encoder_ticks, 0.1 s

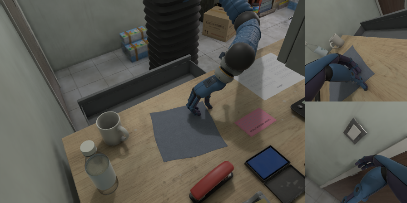R joints 101 16 -87 80 -115 82 -114, 844 86 516, 0 0 -100, 100 0 0, 116, tips 15 -27 139, 23 111 142, 6 111 142, -11 112 137. L joints -7 53 41 78 73 -84 -50, 455 932 168, -2 1 -100, -96 29 2, 36, tips 15 -15 144, 23 -66 142, 6 -67 142, -10 -68 137. Torso joints 456. Camera 849 1355 777, -29 -65 -71, -87 48 -9
3192,2225,1061,2963,743,2979,750,116,15,-27,139,23,111,142,6,111,142,-11,112,137,1968,2648,2518,2936,2873,1093,1481,36,15,-15,144,23,-66,142,6,-67,142,-10,-68,137,456

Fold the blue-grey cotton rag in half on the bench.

3192,2225,1061,2962,743,2979,750,116,15,-27,139,23,111,142,6,111,142,-11,111,137,1968,2648,2517,2935,2872,1093,1480,29,15,-20,144,23,-63,142,6,-63,142,-10,-64,137,456
